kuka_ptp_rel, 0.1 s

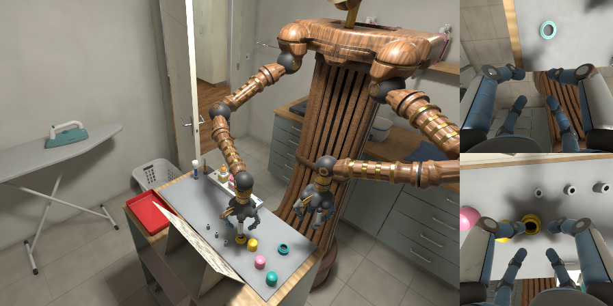R joints 20 64 -102 83 -115 77 27, 646 14 86, -2 -1 -100, -75 -66 2, 65, tips 0 -42 178, 42 0 179, 0 42 179, -42 0 179. L joints 61 85 -122 133 -117 71 30, 447 245 193, 0 0 -100, 66 -75 0, 65, tips 0 42 179, 42 0 179, 0 -42 179, -42 0 179. Torso joints 563. Base. Camera 1236 554 1058, -56 -60 -57, -74 67 2

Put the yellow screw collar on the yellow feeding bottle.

R: PTP_REL {A1 -0.81, A2 -0.01, A3 -0.28, A4 -1.42, A5 0.46, A6 -1.01, A7 -4.27}
R: GRIP(64.4)
L: PTP_REL {A1 -0.04, A2 -0.01, A3 0.01, A4 0.04, A5 -0.02, A6 0.05, A7 0.08}
L: GRIP(65.0)
